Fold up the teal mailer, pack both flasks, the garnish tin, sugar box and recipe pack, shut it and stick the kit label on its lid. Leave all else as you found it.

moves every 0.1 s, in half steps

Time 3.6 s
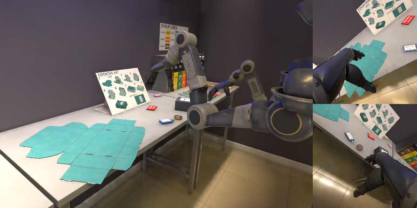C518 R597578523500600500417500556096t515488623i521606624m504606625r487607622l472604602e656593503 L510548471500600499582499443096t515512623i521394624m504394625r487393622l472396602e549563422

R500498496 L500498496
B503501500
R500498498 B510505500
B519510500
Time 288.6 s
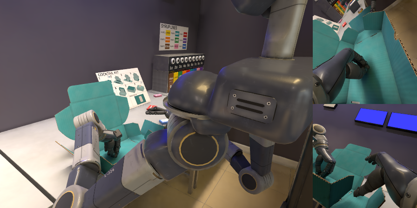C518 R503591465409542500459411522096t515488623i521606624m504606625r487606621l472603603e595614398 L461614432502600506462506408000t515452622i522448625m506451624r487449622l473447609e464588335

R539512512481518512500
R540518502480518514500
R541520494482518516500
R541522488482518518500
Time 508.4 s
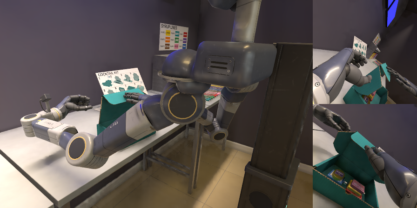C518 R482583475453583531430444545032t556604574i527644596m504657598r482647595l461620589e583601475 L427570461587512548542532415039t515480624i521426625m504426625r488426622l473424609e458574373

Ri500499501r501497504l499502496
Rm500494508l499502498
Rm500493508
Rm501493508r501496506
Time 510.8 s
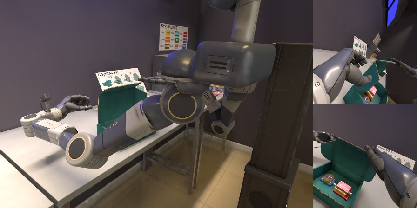C518 R498564499443582491424453545030t556604574i526643597m504653602r482645598l460623585e594598483 L427570461587512548542532415039t515480624i521426625m504426625r488426622l473424609e458574373

R517498546473484507500
R512502539473484509500e515490514
R508506537475482509500
R506508537475482507500
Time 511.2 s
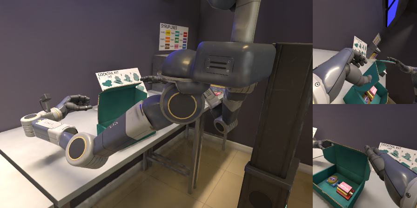C518 R501564508441574468421457544030t556604574i526643597m504653602r482645598l460623585e597596486 L427570461587512548542532415039t515480624i521426625m504426625r488426622l473424609e458574373

R506510535475484507500
R506508535475484509500
R504508535475484509500
R504508537475484507500
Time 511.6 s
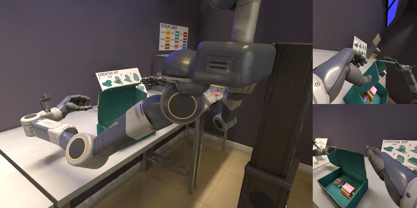C518 R502566515443562447418460542030t556604574i526643597m504653602r482645598l460623585e597593489 L427570461587512548542532415039t515480624i521426625m504426625r488426622l473424609e458574372

R504510537475484507500
R497510532475482507500
R487508527477482508500
R478506522477484508500
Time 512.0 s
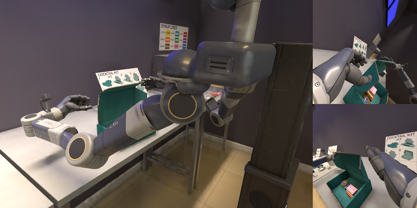C518 R501568522448548429415463538030t556604574i526643597m504653602r482645598l460623585e593589495 L427570462587512548542532415039t515480624i521426625m504426625r488426622l473424609e458574372

R472508519475484507500
R468510519475484507500
R466508518475484507500
R466508516475484507500
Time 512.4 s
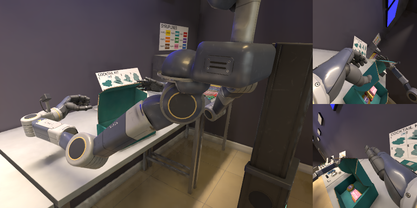C518 R494569526456530416413465534030t556604574i526643597m504653602r482645598l460623585e584584501 L427570462587512548542532415039t515480624i521426625m504426625r488426622l473424609e458574372

R468508517477484508500
R474508513481488506500
R481504508487492505500
R492500503494496503500
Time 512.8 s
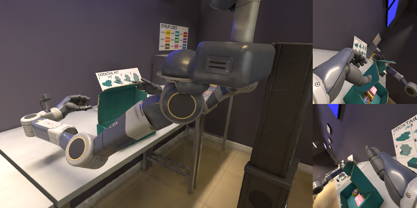C518 R488570529463515408411465530030t556604574i526643597m504653602r482645598l460623585e574576505 L427570462587512548542532415039t515480624i521426625m504426625r488426622l473424609e458574372

hold
hold
hold
hold
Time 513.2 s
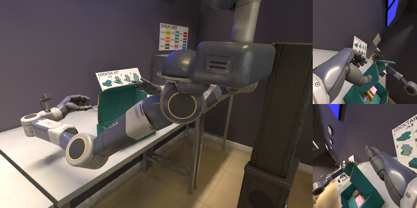C518 R488570529463514408411465530030t556604574i526643597m504653602r482645598l460623585e573576506 L427570461587512548542532415039t515480624i521426625m504426625r488426622l473424609e458574372

hold
R500500496
hold
R502498496
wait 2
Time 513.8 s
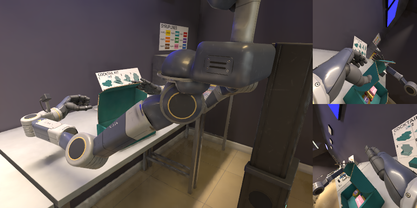C518 R488570529463514408411465530030t556604574i526643597m504653602r482645598l460623585e573576505 L427570461587512548542532415039t515480624i521426625m504426625r488426622l473424609e458574372

hold
Rt510493504i499496505m500498502
Rt522468521i498488513m500487511r501494506l501499501
Rt513438538i496473522m500471519r503484514l503496505
Rt479415545i496473519m500467517r504478517l507490511
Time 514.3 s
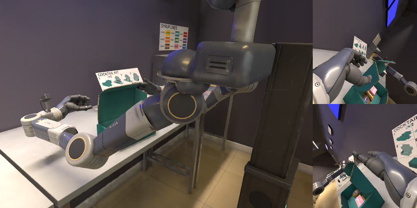C518 R488570529463514408411465530053t575560604i523624615m504632618r484634608l462620589e573576505 L427570461587512548542532415039t515480624i521426625m504426625r488426622l473424609e458574372

Rt442415529m500469511r504476515l509488512
Rt451446511i498487506m500481504l508487511
Rt468472498r501485506
Rt488490497l502495504
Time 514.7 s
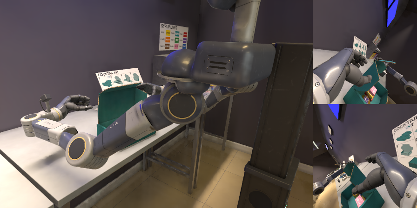C518 R488570529463514408411465530096t520490624i521607624m504607625r487610621l471604602e573576505 L427570461587512548542532415039t515480624i521426625m504426625r488426622l473424609e458574372

R500496496498500498500t493505500i500494502m500495500r500490502l501496502
R498492496493500491500t497516501i500488501m500487500r500486500l501492504 L504496498494500495500
R496488496487500487500t499516501i500488501m500487500 L504492498489500489500
R493484493484500484500t500512500i500489500m500488500r500489500 L506490499489500487500
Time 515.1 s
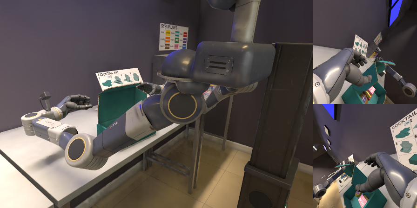C518 R487568528464510407409473532074t515505625i521593626m504594625r487595621l472596606e573576505 L428569462588510547544525414039t515480624i521426625m504426625r488426622l473424609e458574371

R489486491486500484500t500511500i500489500m500488500r500488500l501493503e504496504 L510490503489500487500
R489492489491500491500t500512500i500489500m500488500r500488500l501486503 L511494507
R493496487t500511500i500489500m500488500r500488500l500483502 L511496509
R492498485t500502500i500489500m500490500r500489500l500488500 L513498511
